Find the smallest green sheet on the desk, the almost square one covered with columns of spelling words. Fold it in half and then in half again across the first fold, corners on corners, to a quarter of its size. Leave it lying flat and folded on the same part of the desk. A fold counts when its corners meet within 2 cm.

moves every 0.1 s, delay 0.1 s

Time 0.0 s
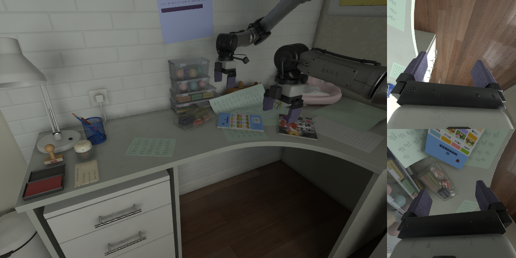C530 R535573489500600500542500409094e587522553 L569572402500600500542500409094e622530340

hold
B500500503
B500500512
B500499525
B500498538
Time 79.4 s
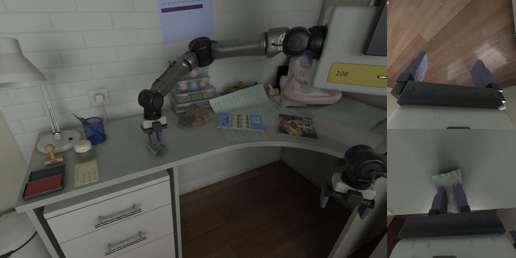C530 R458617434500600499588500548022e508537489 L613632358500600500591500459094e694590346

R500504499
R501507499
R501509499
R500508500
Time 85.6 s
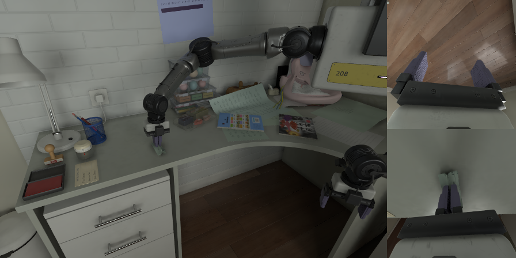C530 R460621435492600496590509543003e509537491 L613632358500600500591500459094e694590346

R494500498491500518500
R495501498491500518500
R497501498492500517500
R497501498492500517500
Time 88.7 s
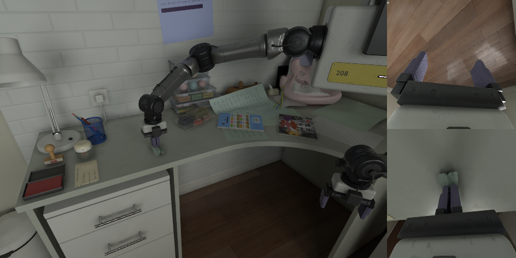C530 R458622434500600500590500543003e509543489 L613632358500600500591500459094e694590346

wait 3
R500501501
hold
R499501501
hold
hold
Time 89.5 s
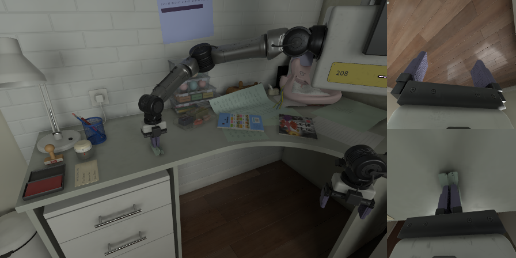C530 R458622434500600500590500543003e509543489 L613632358500600500591500459094e694590346

R501501500500500500531
hold
hold
hold
hold
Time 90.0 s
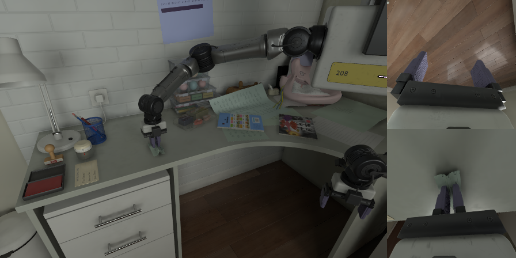C530 R458622434500600500590500543015e509543489 L613632358500600500591500459094e694590346

hold
hold
hold
R500499500
R500498500
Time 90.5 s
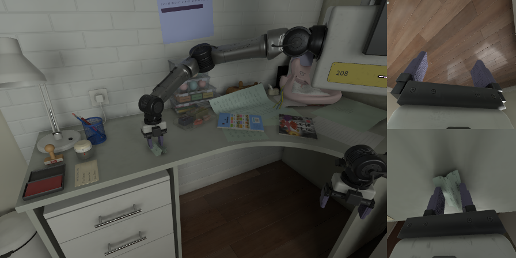C530 R458622434500600500590500543034e509543489 L613632358500600500591500459094e694590346

R500497500
R500497500
R500496500
R500495500
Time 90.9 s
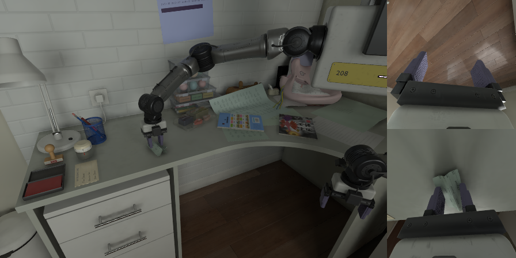C530 R458621434500600500590500543034e509542489 L613632358500600500591500459094e694590346

R499494500
hold
R500498500
hold
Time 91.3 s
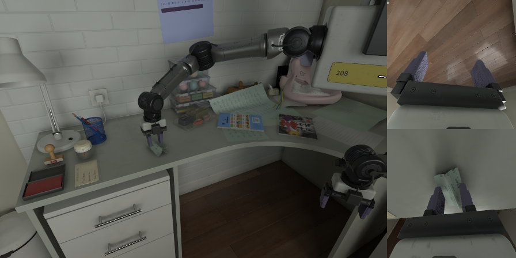C530 R458619434500600500590500543034e509540489 L613632358500600500591500459094e694590346

hold
R500480498
R500460495
R498450490
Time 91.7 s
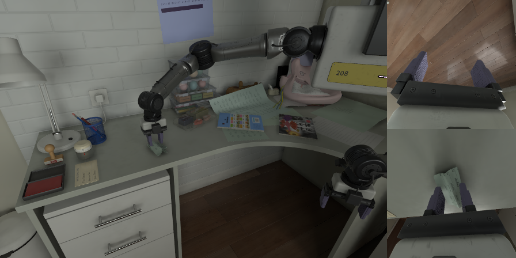C530 R459617434500600500590500543034e509538489 L614632358500600500591500459094e694590346

R498454485
R498459475
R499467469
R500481477
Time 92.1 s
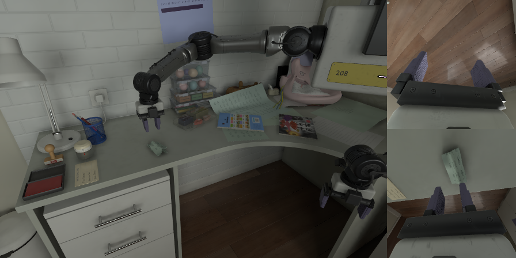C530 R457597427500600500590501543034e508532489 L613632358500600500591500459094e694590346

hold
R499500500
hold
hold
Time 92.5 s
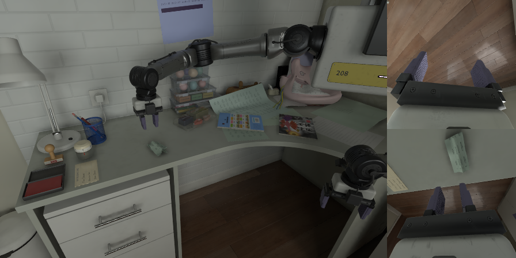C530 R457592422500600500590500543034e507538486 L613632358500600500591500459094e694590346

hold
hold
R508514506500497500488
R515528510500495500500
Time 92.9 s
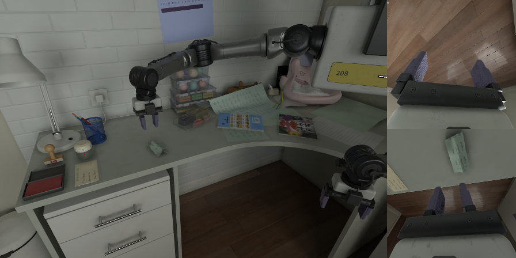C530 R457592421500600500590500543034e507538486 L613632358500600500591500459094e694590346

R517537512500494500500
R512538509500494500500
R508539505500494500500
R505539502500494500500
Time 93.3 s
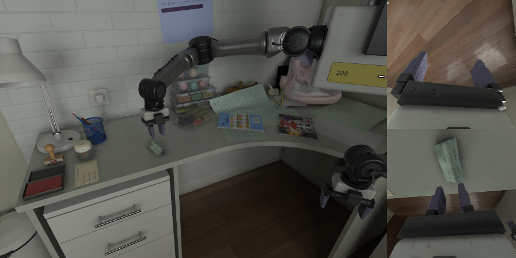C530 R463606426500600500587500550024e508535489 L613632358500600500591500459094e694590346

R503531501
R501522501
R499513500500500500500
R499510500
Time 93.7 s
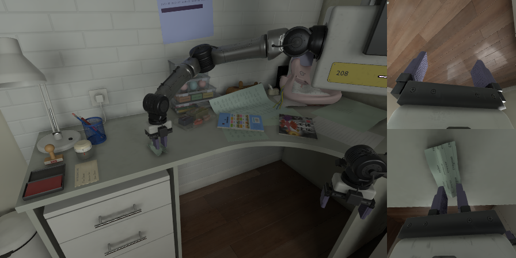C530 R464619426500600500584500555022e509544488 L614632358500600500591500459094e694590346

hold
R500502500
hold
hold
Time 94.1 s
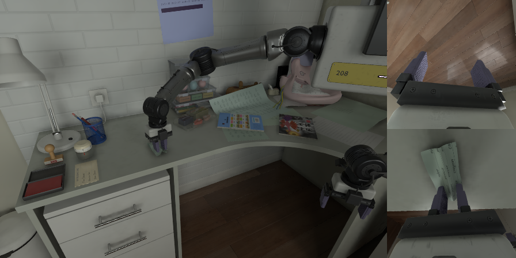C530 R464621426500600500584500555022e510546487 L613632358500600500591500459094e694590346

hold
hold
hold
R500499499
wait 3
R500501501500500500497
R500502500
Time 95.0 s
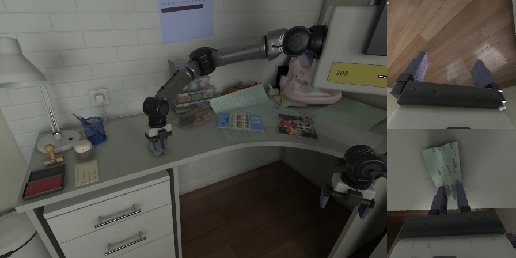C530 R464621426500600500584500555022e510546487 L613632358500600500591500459094e694590346

R500502500
hold
R500500500500500500497
hold
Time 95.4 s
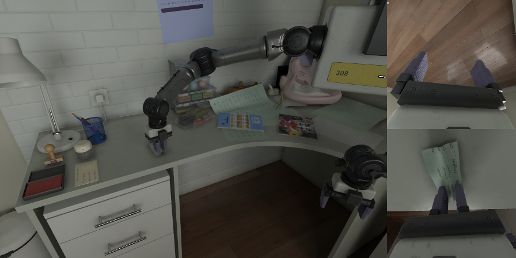C530 R464622426500600500584500555019e510547487 L613632358500600500591500459094e694590346

R500500500500500500497
hold
R500500500500500500497
hold
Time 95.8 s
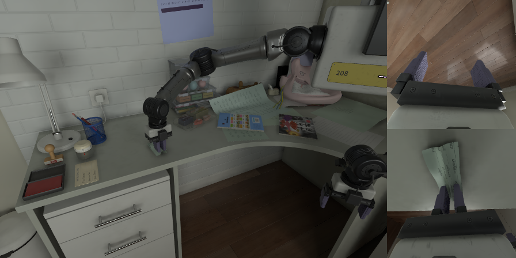C530 R464622426500600500584500555013e510547487 L613632358500600500591500459094e694590346

R500500500500500500497
hold
R500500500500500500497
hold
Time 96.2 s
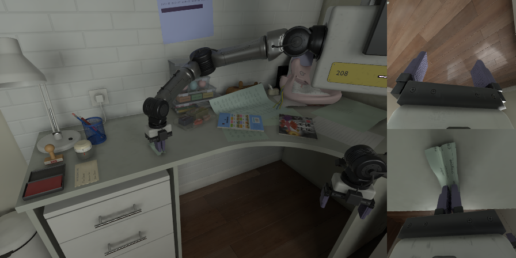C530 R464622426500600500584500555005e510547487 L613632358500600500591500459094e694590346

hold
R499500500496500507500
R499499500491500513500
R499499501489500516500
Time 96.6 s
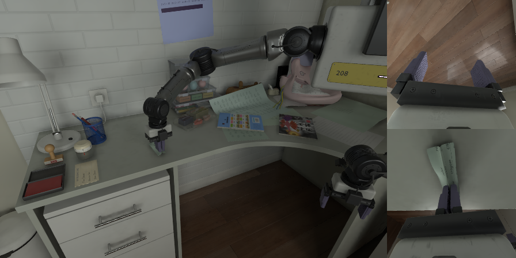C530 R464622426497600498584504555003e510545488 L613632358500600500591500459094e694590346

R499499500489500516500
R499500499489500516500
R500500499489500516500
R500500499489500516500
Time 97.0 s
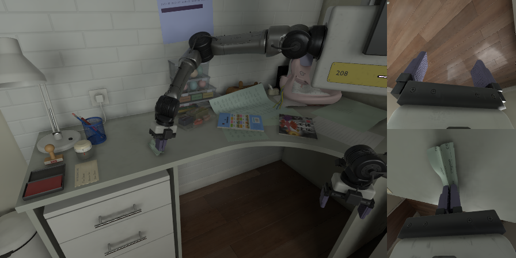C530 R463621426473595483579532552003e509531492 L613632358500600500591500459094e694590346

R501500500490500515500
R501501500490500514500
R501501500490500514500
R501501500491500512500
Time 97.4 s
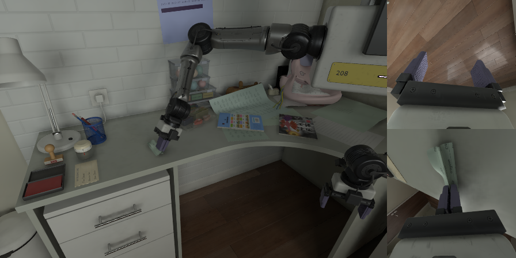C530 R464621426454584470570555546003e508524491 L613632358500600500591500459094e694590346

R501501500492500511500
R501502501495500507500
R501503501
R501503500
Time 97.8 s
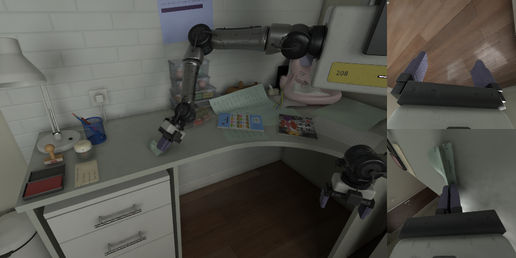C530 R464622426442572462560569540003e508525492 L613632358500600500591500459094e694590346

R501503500
hold
R501503501
hold
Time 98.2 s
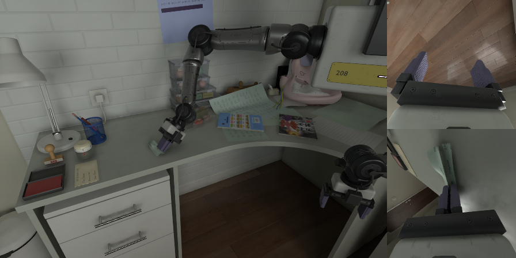C530 R464622426442572462560570539003e508526492 L613632358500600500591500459094e694590346

hold
R501501501502500496500
R500500500505500493500
R498498500507500489500
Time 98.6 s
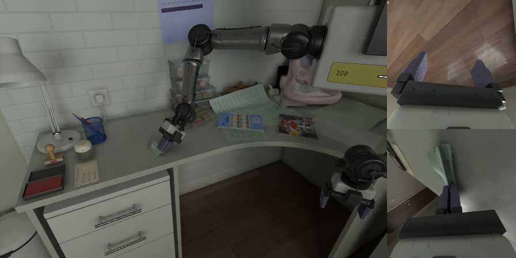C530 R464622426444574463562567541003e508525492 L613632358500600500591500459094e694590346

R497497500509500487500
R496497500509500486500
R496499500510500486500
R496500500510500485500
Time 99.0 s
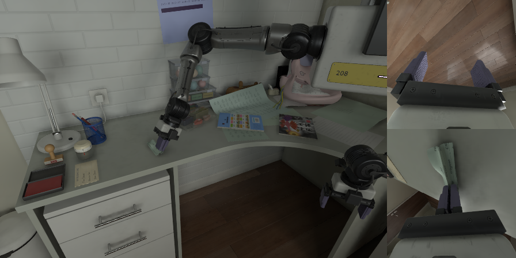C530 R463621426458587473573550548003e508523491 L613632358500600500591500459094e694590346

R497500501510500484500
R498500501510500484500
R498500501511500483500
R498501501511500483500
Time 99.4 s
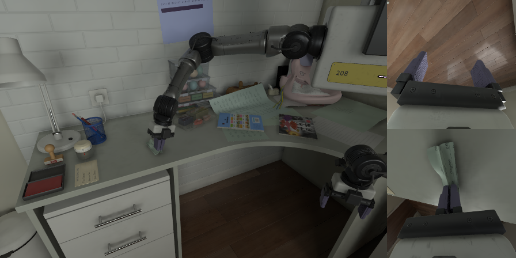C530 R461621427479597486581525553003e509533492 L613632358500600500591500459094e694590346

R499501500511499484500
R500501500509499487500
hold
hold
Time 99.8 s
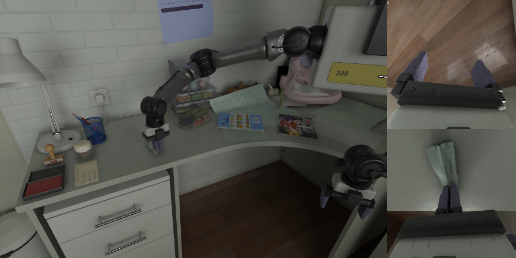C530 R461621427500600499583500555003e510548487 L613632358500600500591500459094e694590346

hold
R500501501
hold
R500501500500500500531
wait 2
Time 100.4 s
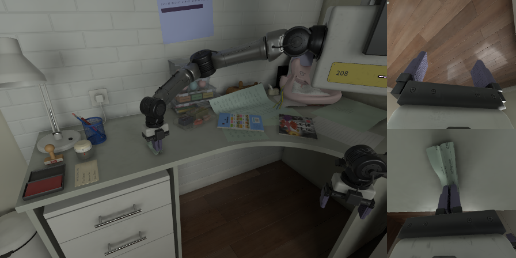C530 R461621427500600499583500555003e510549487 L613632358500600500591500459094e694590346

hold
hold
hold
hold
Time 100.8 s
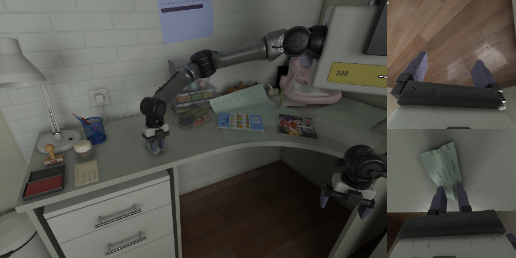C530 R461622427500600499583500555029e510549487 L613632358500600500591500459094e694590346

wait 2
R500499500
hold
R500497500
R500494500
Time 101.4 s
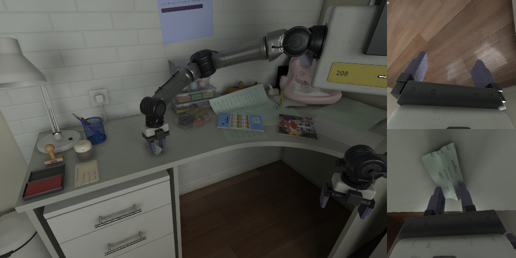C530 R461621427500600499583500555034e510549487 L613632358500600500591500459094e694590346

R500488500
R501480500
R503465500
R507453499
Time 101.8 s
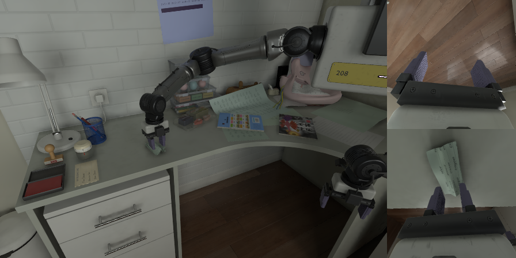C530 R461617427500600499583500555034e510545488 L613632358500600500591500459094e694590346

R517450497
R528455495
R539464493
R543474493
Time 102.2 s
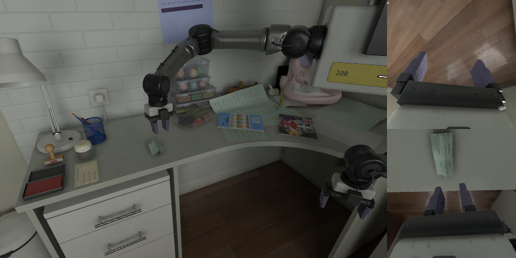C530 R468598426499600500583501555034e508520490 L613632358500600500591500459094e694590346

R531486496
hold
hold
hold
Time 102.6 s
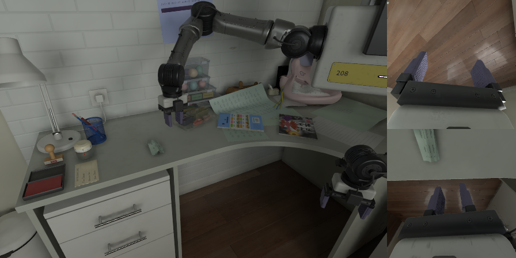C530 R480590424499600499583501555034e509504489 L614632358500600500591500459094e694590346

hold
hold
hold
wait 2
R483512500501503499473
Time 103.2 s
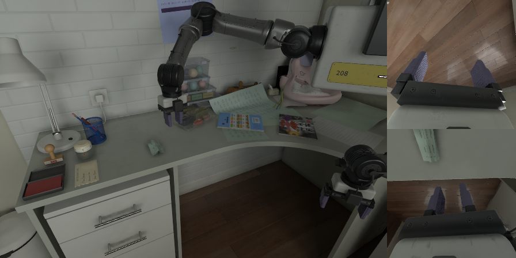C530 R480590424500600499583500555034e509504489 L613632358500600500591500459094e694590346

R467524501501505498500
R463534504501507498500
R469538505501507498500e504588501
R479546504502507498500e507576491
